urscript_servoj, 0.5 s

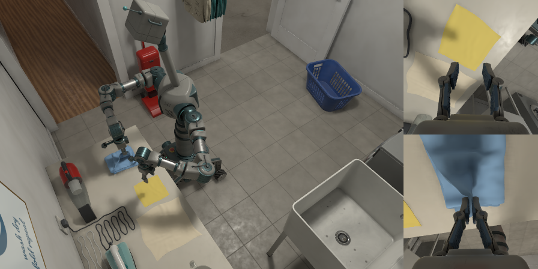R joints 104 5 -88 88 -87 93 -88, 473 84 841, -1 0 -100, -15 -99 0, 4. L joints 102 73 -73 117 98 -106 -17, 429 359 913, 0 0 -100, -88 -47 0, 45. Torso joints 205. Base. Camera 596 1156 2310, -32 -51 -80, -85 53 0
servoj([1.8093, 0.0803, -1.5309, 1.5353, -1.5221, 1.6160, -1.5374]) # right
rq_move(245) # right
servoj([1.7840, 1.2675, -1.2687, 2.0397, 1.7188, -1.8503, -0.2914]) # left
rq_move(136) # left
set_torso([0.205])
set_base([0.000, 0.000, 0.0000])

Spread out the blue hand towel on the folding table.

servoj([1.8340, 0.1825, -1.4982, 1.6429, -1.4851, 1.6462, -1.5642]) # right
rq_move(255) # right
servoj([1.7896, 1.1499, -1.3196, 2.1071, 1.7218, -1.7989, 0.2446]) # left
set_base([0.000, 0.000, 0.0001])
